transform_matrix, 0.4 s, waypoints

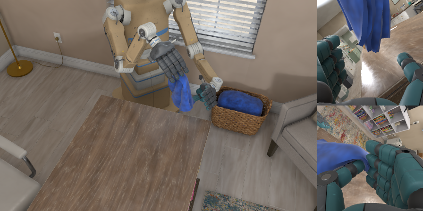R 753 -146 1146, 81 24 -53, 58 -28 76, 0, tips 0 -25 177, 43 2 183, 14 2 183, -14 2 183, -43 1 183. L 760 -12 875, 47 -86 20, -63 -48 -61, 118, tips 0 73 181, 43 -71 183, 14 -71 183, -14 -71 183, -43 -71 183. Camera 1728 -751 2145, -61 31 -73, 45 89 0
right matrix: -0.032 0.581 0.813 0.753 0.930 -0.280 0.237 -0.146 0.366 0.764 -0.532 1.146; gripper: 0.000; thumb: 0.000 -0.025 0.177; index: 0.043 0.002 0.183; middle: 0.014 0.002 0.183; ring: -0.014 0.002 0.183; little: -0.043 0.001 0.183
left matrix: -0.626 -0.625 0.466 0.760 -0.161 -0.481 -0.862 -0.012 0.763 -0.614 0.201 0.875; gripper: 0.118; thumb: 0.000 0.073 0.181; index: 0.043 -0.071 0.183; middle: 0.014 -0.071 0.183; ring: -0.014 -0.071 0.183; little: -0.043 -0.071 0.183

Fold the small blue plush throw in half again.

right matrix: -0.032 0.581 0.813 0.753 0.930 -0.281 0.238 -0.146 0.367 0.764 -0.531 1.146; thumb: 0.000 -0.008 0.171; index: 0.043 -0.007 0.179; middle: 0.014 -0.007 0.179; ring: -0.014 -0.007 0.179; little: -0.043 -0.007 0.179
left matrix: -0.626 -0.625 0.466 0.762 -0.161 -0.481 -0.862 -0.024 0.763 -0.614 0.201 0.881; gripper: 0.119; thumb: 0.000 0.074 0.180
